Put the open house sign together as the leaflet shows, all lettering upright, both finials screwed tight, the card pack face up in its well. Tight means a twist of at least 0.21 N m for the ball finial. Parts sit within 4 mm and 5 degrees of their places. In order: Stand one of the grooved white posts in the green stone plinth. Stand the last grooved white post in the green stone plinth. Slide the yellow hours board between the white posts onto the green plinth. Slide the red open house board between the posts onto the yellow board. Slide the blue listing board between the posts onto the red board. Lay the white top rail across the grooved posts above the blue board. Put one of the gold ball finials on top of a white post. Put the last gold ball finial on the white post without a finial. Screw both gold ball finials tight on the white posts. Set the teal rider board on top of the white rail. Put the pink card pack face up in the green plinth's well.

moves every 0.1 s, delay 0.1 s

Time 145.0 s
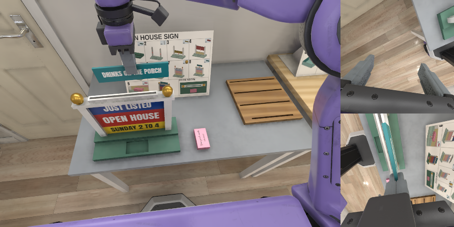C556 R470571331501600500488500599005e541514284 L356573323500600500586500449094e370555249 E494556

R478522487
R490520494
R497515498
R500508500
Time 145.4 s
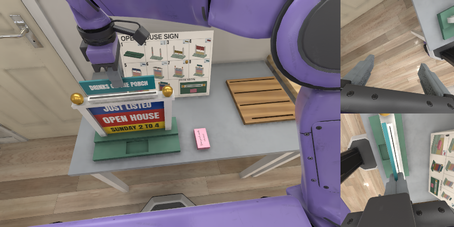C556 R463578326500600500488500599005e535517284 L356573323500600500586500449094e370555249 E494556

hold
hold
hold
R501504500
R501507500500499501500
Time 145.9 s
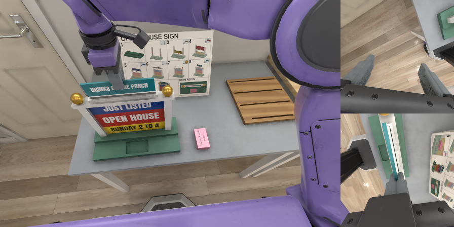C556 R463580326500600500488500599005e535517284 L356573323500600500586500449094e370555249 E494556

R501508500
R500508500
R500507500
R500508500
